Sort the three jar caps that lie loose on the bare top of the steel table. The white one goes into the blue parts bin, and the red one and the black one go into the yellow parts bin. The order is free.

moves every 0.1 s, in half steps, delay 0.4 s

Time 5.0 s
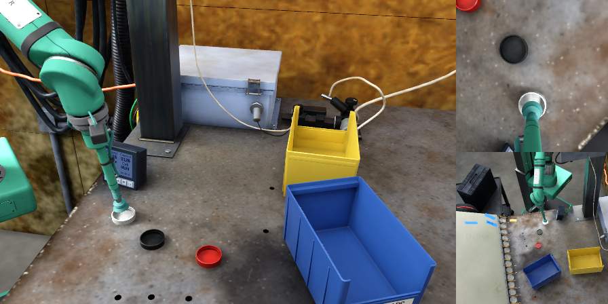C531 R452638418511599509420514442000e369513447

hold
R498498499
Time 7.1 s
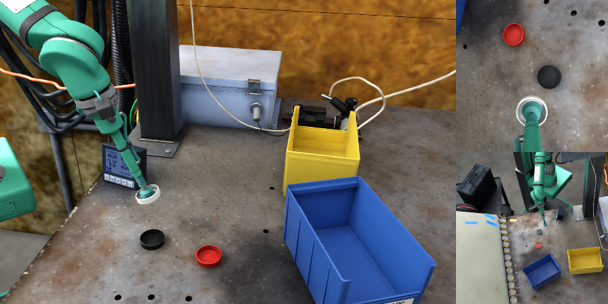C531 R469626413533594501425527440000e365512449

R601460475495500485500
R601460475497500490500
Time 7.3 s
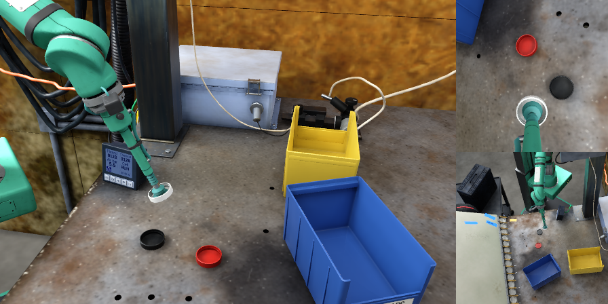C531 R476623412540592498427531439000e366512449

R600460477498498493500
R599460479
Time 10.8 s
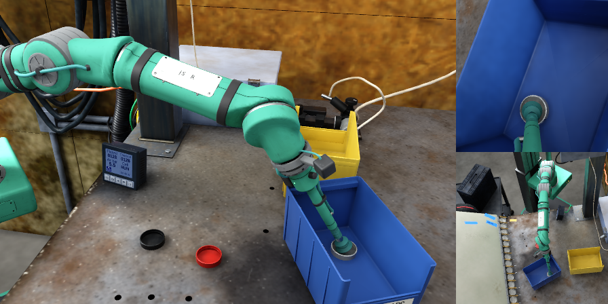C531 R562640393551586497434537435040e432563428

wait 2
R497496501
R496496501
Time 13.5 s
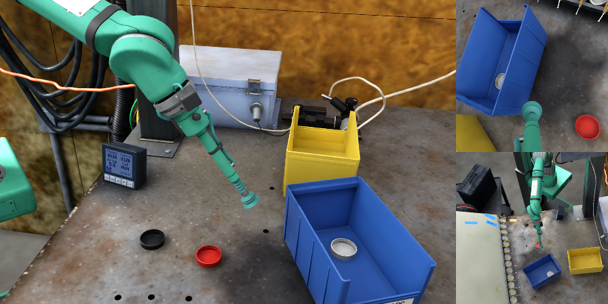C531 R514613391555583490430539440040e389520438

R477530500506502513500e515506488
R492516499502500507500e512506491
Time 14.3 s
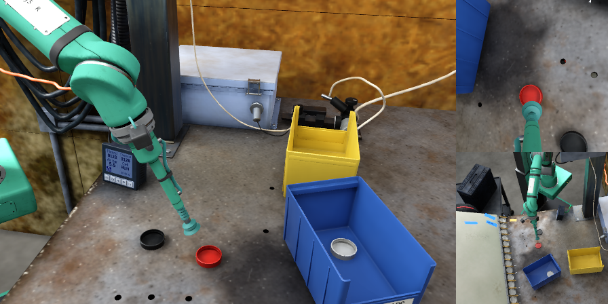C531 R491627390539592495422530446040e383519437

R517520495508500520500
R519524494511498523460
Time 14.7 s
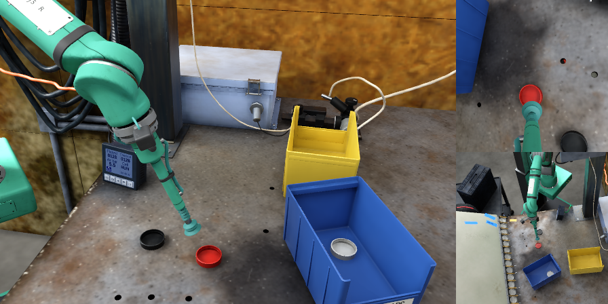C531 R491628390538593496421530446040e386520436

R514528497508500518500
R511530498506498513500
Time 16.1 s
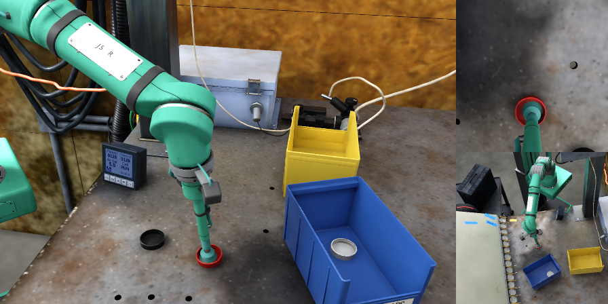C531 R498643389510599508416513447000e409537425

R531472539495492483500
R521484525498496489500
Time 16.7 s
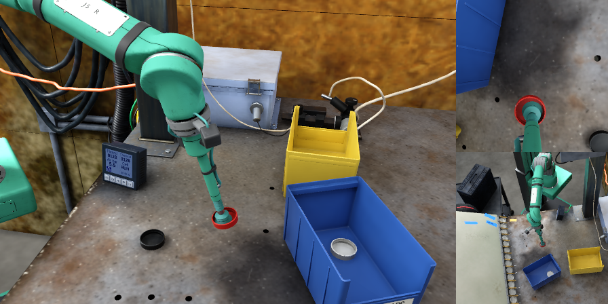C531 R505627398526596504422524442000e401527433

hold
hold
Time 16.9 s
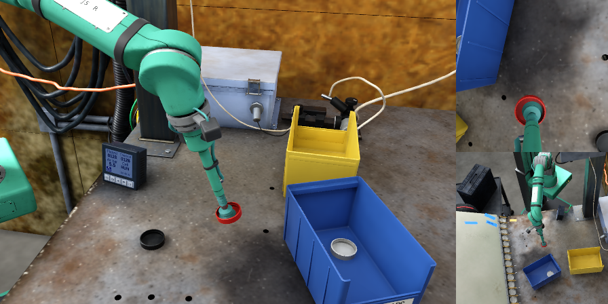C531 R507626399529596504423526441000e400527434

R502500501
hold
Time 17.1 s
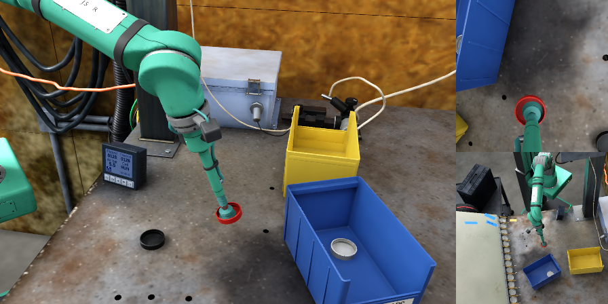C531 R507627399529596505424526441000e400527434

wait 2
R512488515498498495500
R526474533498494489500
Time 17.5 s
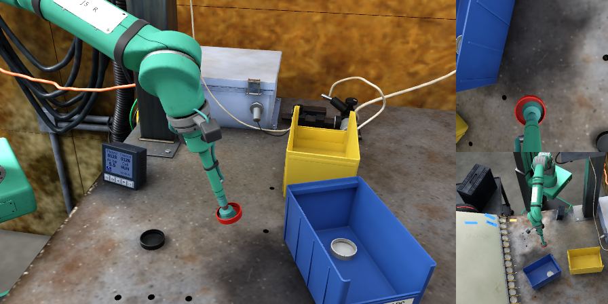C531 R507627399529596505424526441000e400527434

R540462549494492481500
R549456558492490476500
R553450564489490471500
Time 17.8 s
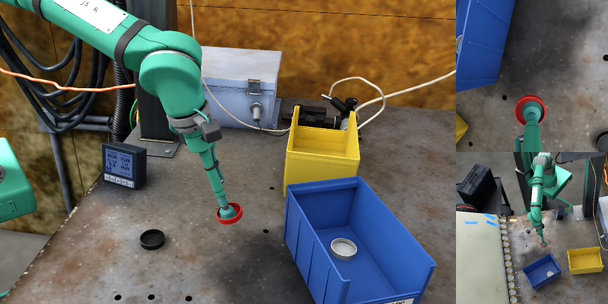C531 R507627399529596505424526441000e400527434

R554450567489490471500
R554448567493490478500
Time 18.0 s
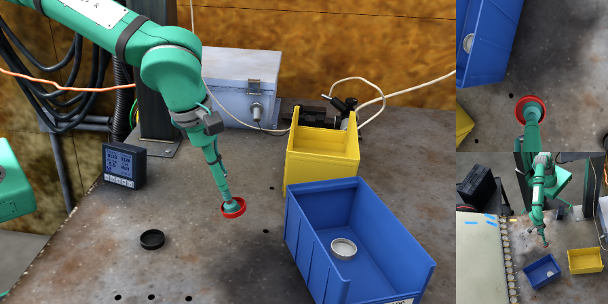C531 R510624403533594504426528439000e399526436

R555450565495490485500
R557452566499488491500
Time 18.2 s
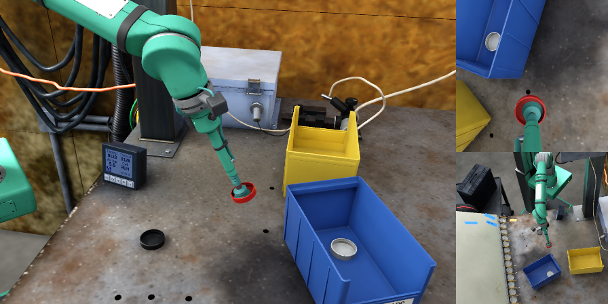C531 R515619409541591502431533435000e397524439

R556458567499488496500
R560474569501488498500
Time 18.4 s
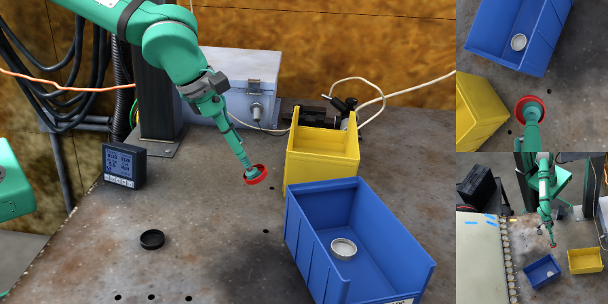C531 R521614416550586500437537431000e394522443

R564490575501488498500
R566500575501488496500
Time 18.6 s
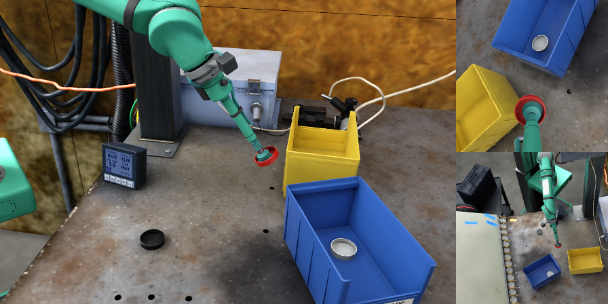C531 R527608424555584500442539428000e394521446

R564502575499488496500
R561504573499488496500
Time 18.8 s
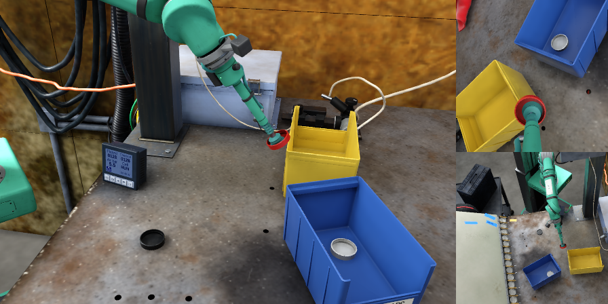C531 R532604429556583502445539426000e398522448

R556504567501490496500
R543504552501492496500
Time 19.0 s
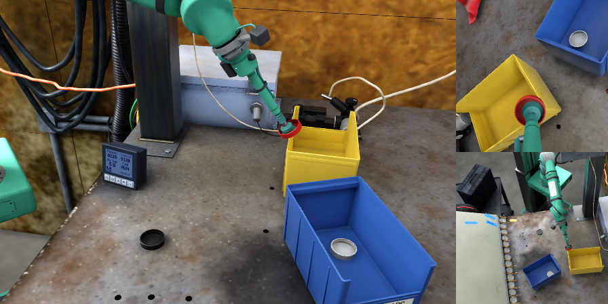C531 R538602437556583505448539424000e403525449

R530502534501494496500
R515500518
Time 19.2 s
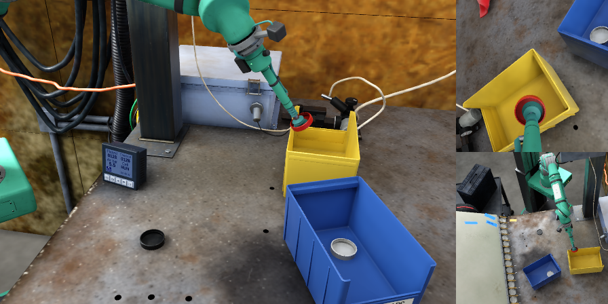C531 R547603448556582508453539421000e409529451

hold
hold
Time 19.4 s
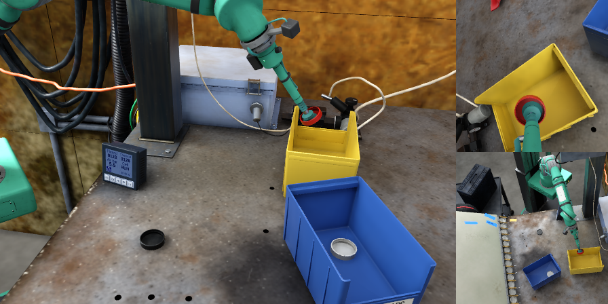C531 R553603455556582510456539419000e415533454

hold
hold
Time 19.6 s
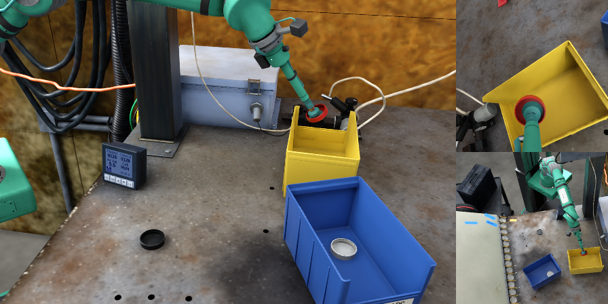C531 R556603459557582511458540418000e417536455

hold
R504518499501500503500
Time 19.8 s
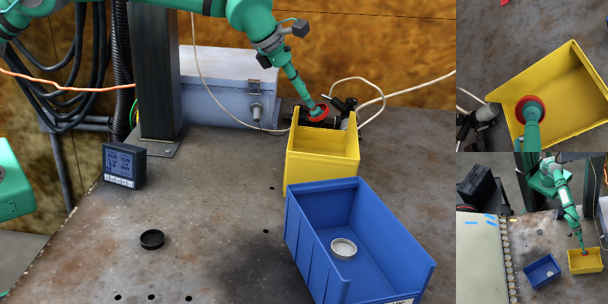C531 R557604460557581512459540418000e417536455

R509540499501500504500
R515564499499500508500
R516576502500500511500
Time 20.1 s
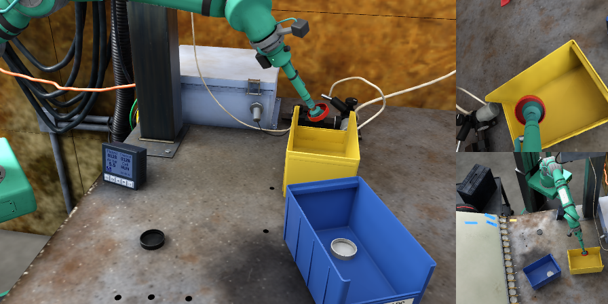C531 R557604460557581512459541418000e417536455

R516588502500500511500
R517586500501500509500
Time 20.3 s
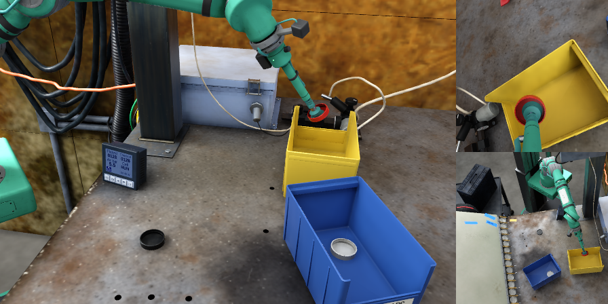C531 R557604460557581512459541418000e418537455

R515578499501500509500
R513566498499500508500
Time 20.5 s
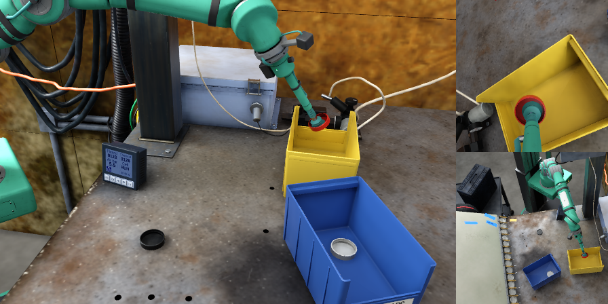C531 R558610460555583512458540418000e422540455

R511548500500498506500
R508534501501498504530
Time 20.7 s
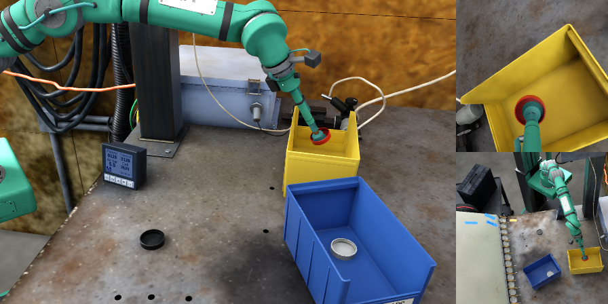C531 R560619460551585512456538418000e427546455

R504522499501500503500
R502512501
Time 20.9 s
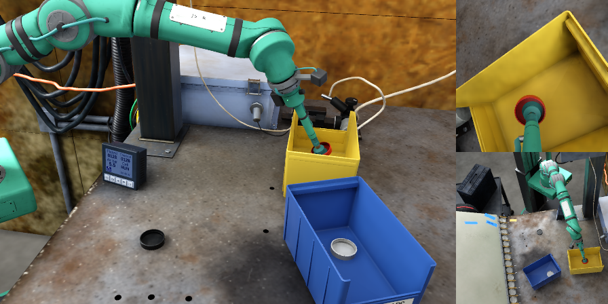C531 R562628460547587512455536418000e431553454

R500502500500500500500
hold
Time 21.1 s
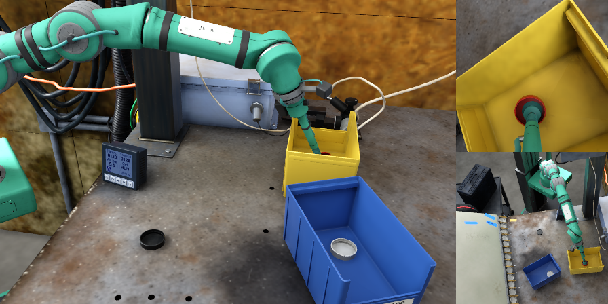C531 R563636460544589512454534418000e434558454

hold
hold
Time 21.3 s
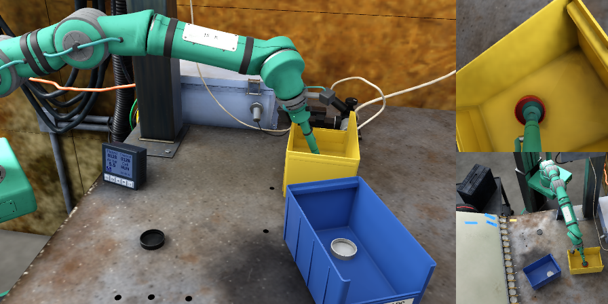C531 R564639460542590513454534418000e436561454

hold
hold
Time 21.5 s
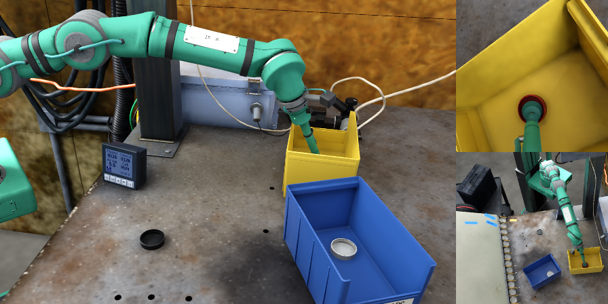C531 R564640460542590513454533418040e436561454

hold
R498496499
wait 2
R494474500499500497500
R489448500500502494500
R483420500500502489500
R479406499500500487500
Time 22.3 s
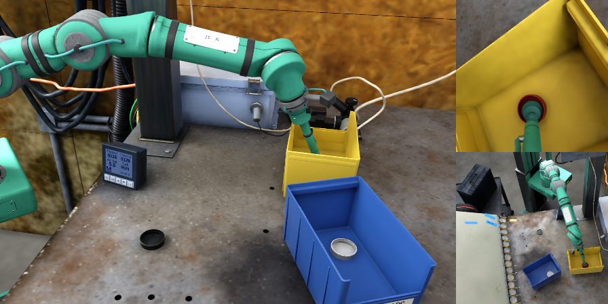C531 R564640460542590513454533418040e436561454

R478394501498500487500
R475396497498502487500
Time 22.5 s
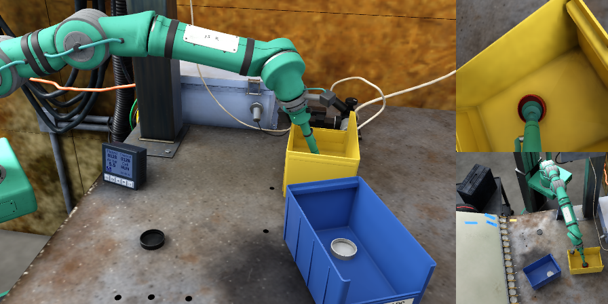C531 R564638460543590512454533418040e435559454

R465406491500502489500
R449420477500504494500
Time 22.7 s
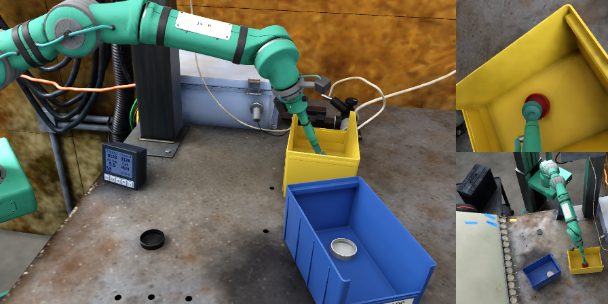C531 R562630460547588512454535418040e431552454

R429454461501506498500
R414484450499506502500
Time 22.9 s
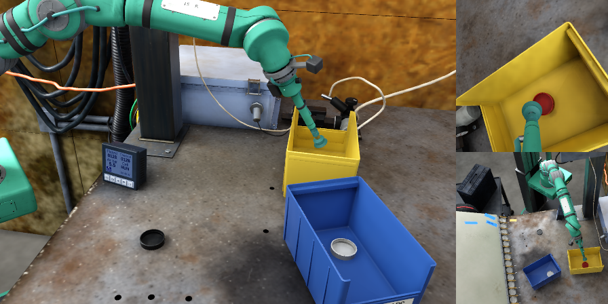C531 R561621460550585512456538418040e425544454

R407500445501508504500
R407504445501508504500
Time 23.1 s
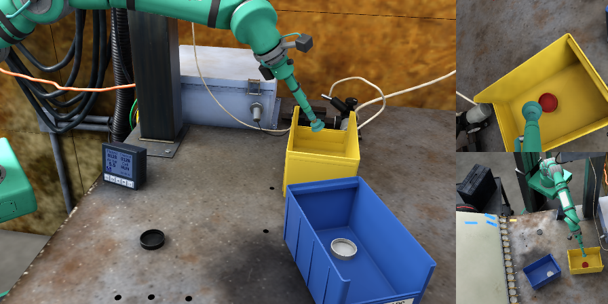C531 R557608459556582511458540419040e418537454

R407510445500508506500
R409516446500510506500
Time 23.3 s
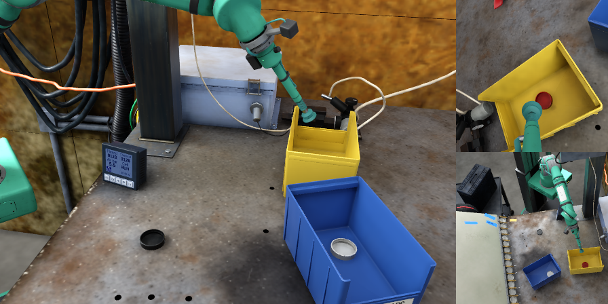C531 R549603455557581510456541420040e410530453

R412520444499510504500
R411524446499510504500
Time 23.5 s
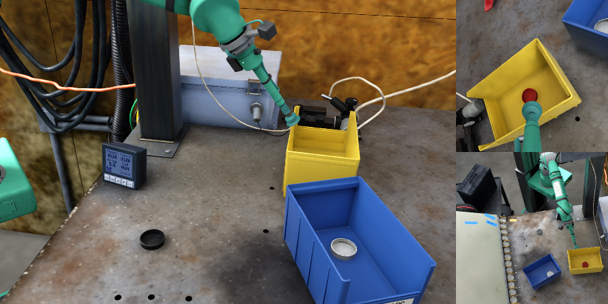C531 R539603449557582509454540421040e401524452

R411524446500512506500
R411524446500512506500
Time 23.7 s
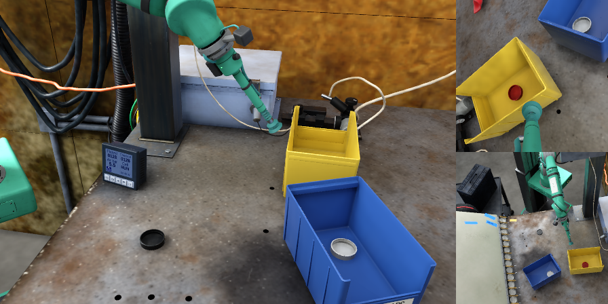C531 R529604442556582507451540423040e393520451

R411524446501512504500
R411524446499514504500
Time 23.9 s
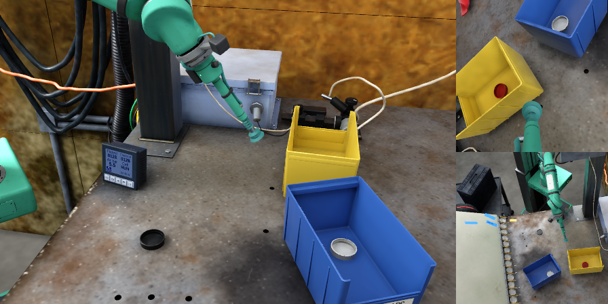C531 R519606436556583505448540425040e386517450

R412524444499514504500
R412524444501514504500
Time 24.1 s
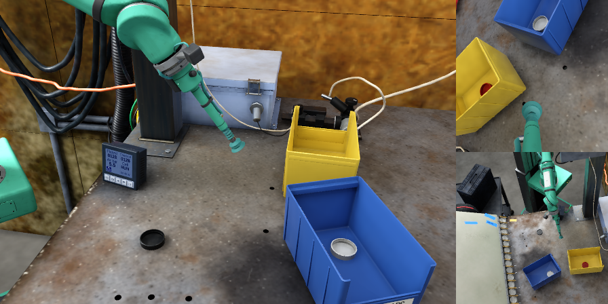C531 R509609430555584502444539427040e379515450

R411526446500516506500
R413526447501516509500
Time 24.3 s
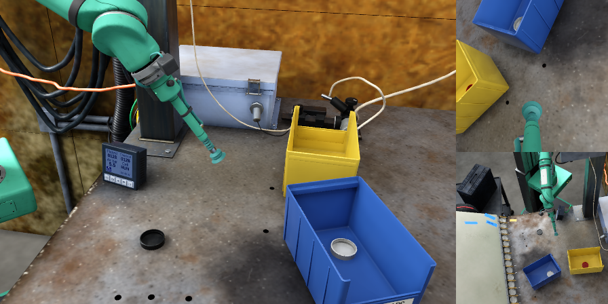C531 R500612424554584500440539430040e372513450

R415526448505516515500
R422530452508516520500
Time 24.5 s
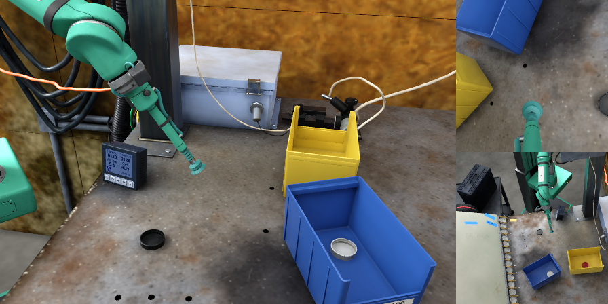C531 R492614420554584498437538432040e366512451

R448534468506510519500
R474534484503506514500
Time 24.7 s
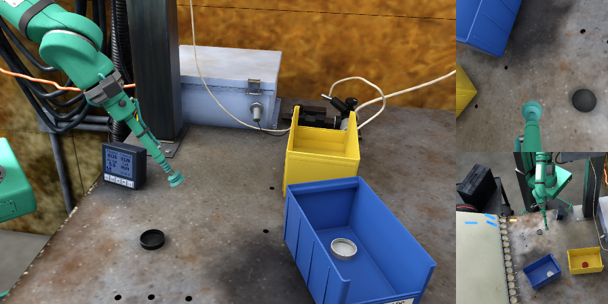C531 R482617413553585496433538436040e361511452

R490520492
Re503510499
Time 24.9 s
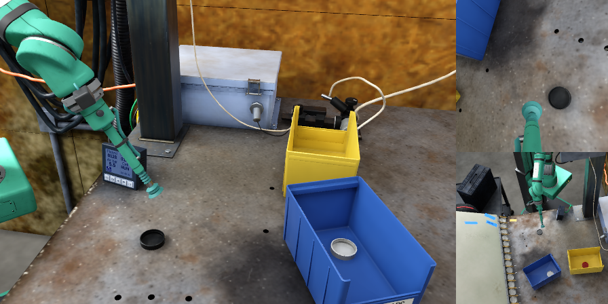C531 R470621406548587494427536442040e358511452

hold
hold
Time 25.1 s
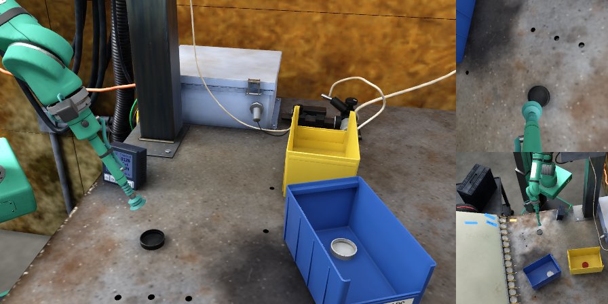C531 R464624402542591494422533446040e359511451

hold
hold
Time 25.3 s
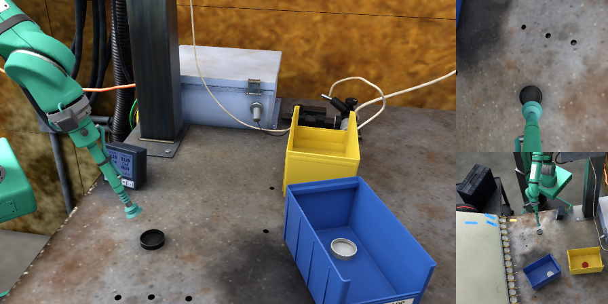C531 R463627401539592494421531447040e360511450

R502500501
R504502501
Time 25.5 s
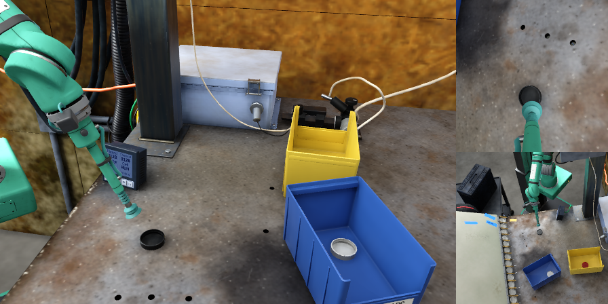C531 R462627401539592494421531447040e360512450

hold
hold
hold
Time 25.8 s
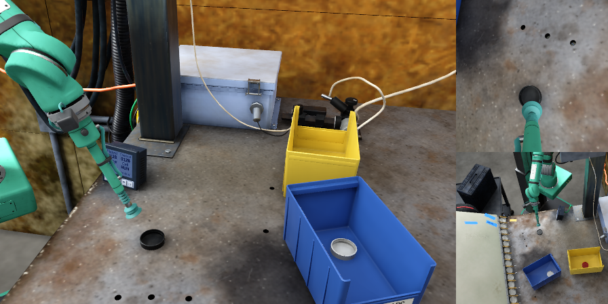C531 R463627401539592494421530447040e360512450

R504504499504498506500
R509510499506498513500
